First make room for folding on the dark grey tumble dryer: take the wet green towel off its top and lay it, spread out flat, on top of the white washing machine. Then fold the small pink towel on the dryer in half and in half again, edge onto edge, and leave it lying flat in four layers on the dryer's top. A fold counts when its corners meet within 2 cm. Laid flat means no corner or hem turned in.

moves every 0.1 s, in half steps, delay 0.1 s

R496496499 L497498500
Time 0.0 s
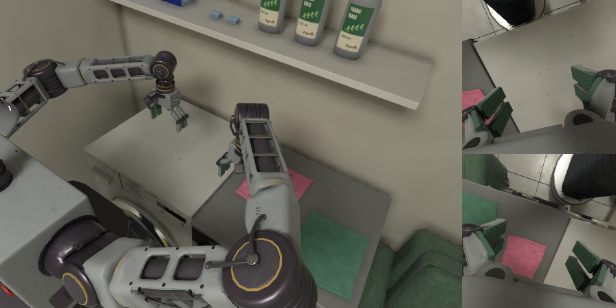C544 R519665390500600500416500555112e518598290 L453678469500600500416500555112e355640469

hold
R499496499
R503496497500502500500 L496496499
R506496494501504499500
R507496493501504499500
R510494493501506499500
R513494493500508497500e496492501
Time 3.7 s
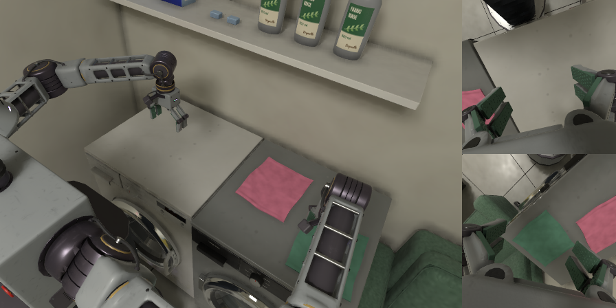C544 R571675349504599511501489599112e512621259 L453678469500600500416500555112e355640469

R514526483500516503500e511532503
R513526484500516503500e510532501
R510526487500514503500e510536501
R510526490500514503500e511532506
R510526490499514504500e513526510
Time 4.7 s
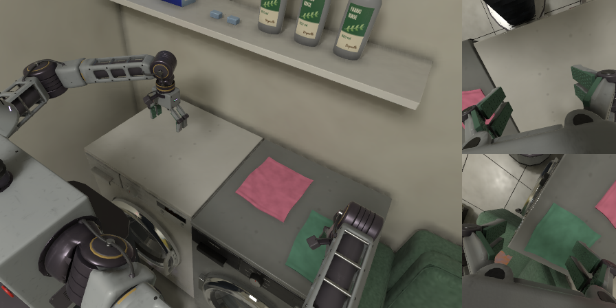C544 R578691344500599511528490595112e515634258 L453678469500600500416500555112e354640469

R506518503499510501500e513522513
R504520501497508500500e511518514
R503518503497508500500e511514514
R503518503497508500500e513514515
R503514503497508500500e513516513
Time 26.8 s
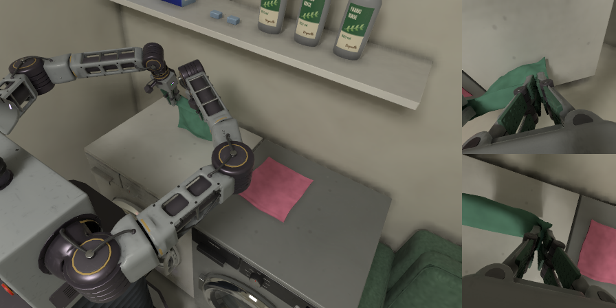C544 R487680485519594529584500445008e509634373 L452680508520593530417500555005e343639470

R463572435485500510500 L460572438483498511500
R463574435485500510500 L458574437483500511500
R461574434482500510500 L458574437485500513500
R460574432482500510500e508530491 L457574435483500511500
R460572432485500510500 L456572437485500510500e484524499
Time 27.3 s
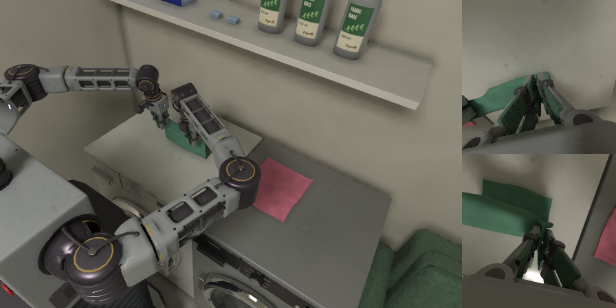C544 R476700469510598516584500445008e514643368 L441700491511598516417500555005e336646470

R460568432485500510500 L456570434486498511500
R460562432486500509500 L457562435487498510500
R460560432487500507500 L456562434489500509500
R460556432489500506500 L457556435490500507500
R461546434490500504500 L458544437492500506500
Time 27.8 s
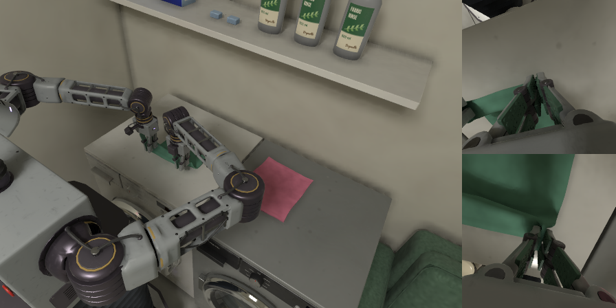C544 R465718452503600504584500445008e517650364 L430718475503600505417500555005e328652470

R463536435493500504500 L460536438493500504500
R464526440 L460528441496500504500
R467518445 L464520448497498503500
R481510465 L477510466
R493504485
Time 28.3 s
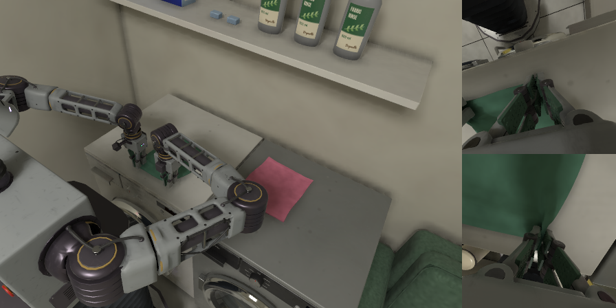C544 R455726437500600501584500446007e519655360 L420726460501600500417501555005e321656468

hold
R500500494497502500500
R500500494 L499500496
hold
hold
hold
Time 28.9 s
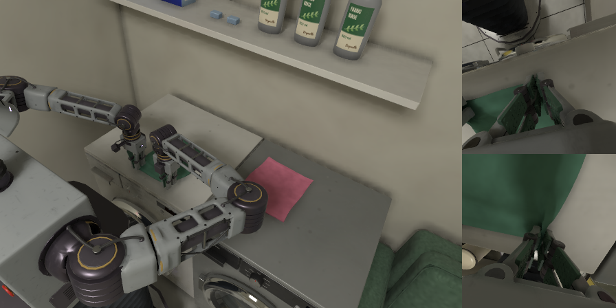C544 R455726437500600500583500445007e519656360 L420726460501600500416501555005e320656468

R503500494500500500516 L497500497501500501519
R508500489 L490500502
R514500486499500501537 L483498506499500501540
R515498484 L480498509500500500533
R518492484500498500500 L480492509500500500500
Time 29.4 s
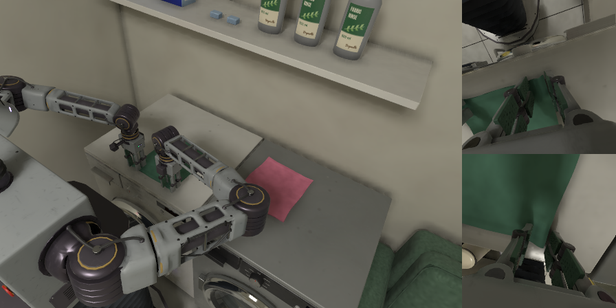C544 R458726435500600500583500445042e520656358 L418726461500600500417500555042e319656467

R525468486500494500500 L477466509
R537444486500488500500 L473438507
R554446483500476500500 L460428509
R572462478499466499500e525476452 L448430510
R589476478500456500500e524480447 L434436510
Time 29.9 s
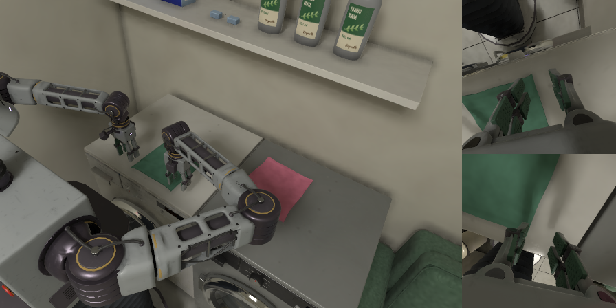C544 R468717431500600500590500457048e525651350 L409714464501600500417500555048e310652465

R599484479500450500497 L427440512
R602492476500446500500 L422446511
R600490478500446500500 L421444512
R600492478499446499500 L421446512
R602492476500446497500 L421446512
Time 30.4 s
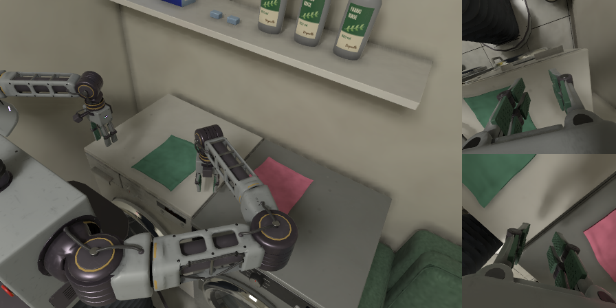C544 R495713425499600500600501504045e532648333 L389698468501600500417501555048e290646456

R602492476501448499500 L421444512
R600492478500448500500 L421446512
R600492478500446500500 L445462508
R600492478499446499500e503492477 L476484502
R600494478499448499500e503488480
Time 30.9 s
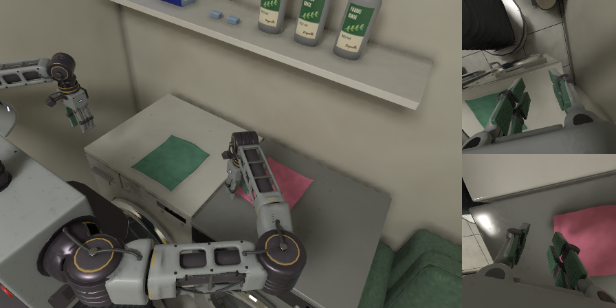C544 R523711420499600500585500553045e534647320 L371686471501600500417501555048e275643443

R599492479500448500500 L501498499
R578494481501458499500
R535492490501480499500
R504496496
hold
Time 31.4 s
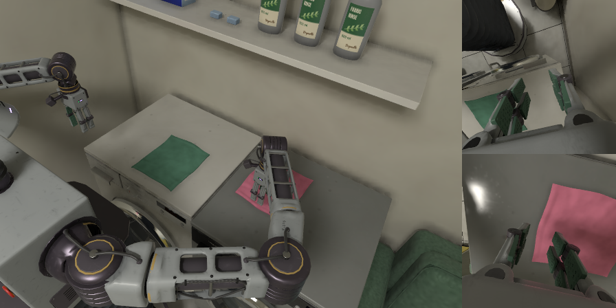C544 R542711416499600500562500578045e534646315 L371686471500600500417500555048e275643443

hold
hold
hold
R500498500 L500498500
hold
hold
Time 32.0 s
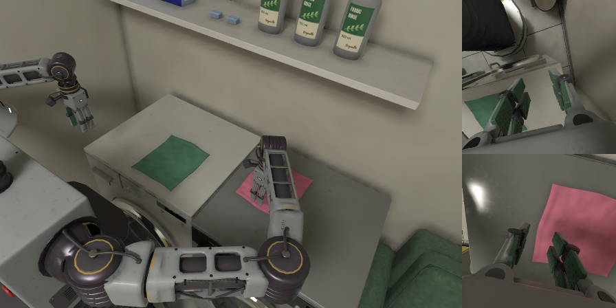C544 R542711416500600500563500578045e534646315 L371687471500600500417500555048e275643444

hold
R499528499500496500500
R499560499500494500500
R499568499500496500500
R499558499501496499500
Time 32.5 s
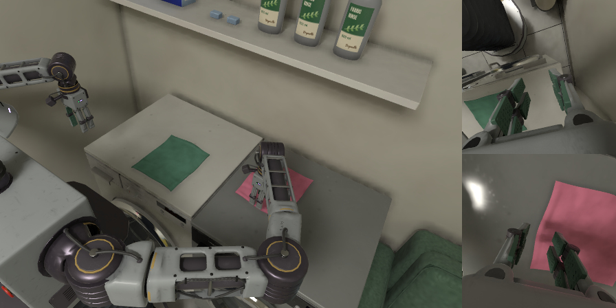C544 R542719416500600500561501579045e534648316 L371687471500600500417500555048e275643444

R497548497
R500538497500498500489
R503520500
R501512501500500500479
R501512501
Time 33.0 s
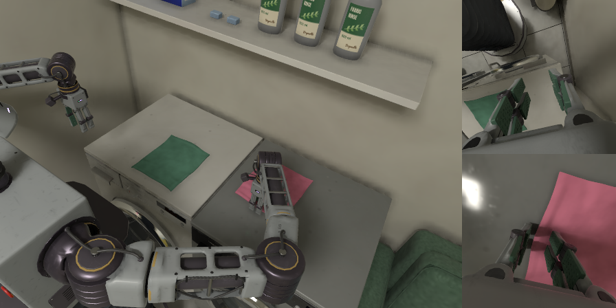C544 R543728417501600501559499581031e534651318 L370686471500600500417500555048e275643444

R503514500497500503490
R504514501
R503512500497500503491
R504512501499500501493
R501512501
